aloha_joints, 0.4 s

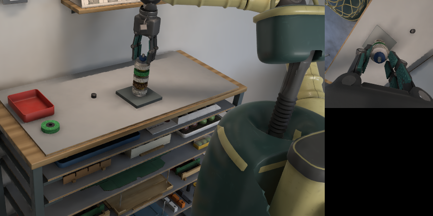R joints 128 21 75 95 -55 -87 -59, 670 63 186, 0 0 -100, 79 61 0, 46. Torso joints 455. Camera -475 658 756, 73 -45 -52, -46 -88 12
[2.231, 0.365, 1.307, 1.666, -0.960, -1.521, -1.023, 0.41, 0.455]

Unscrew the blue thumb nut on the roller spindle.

[2.337, 0.329, 1.168, 1.667, -0.864, -1.433, -0.308, 0.41, 0.455]
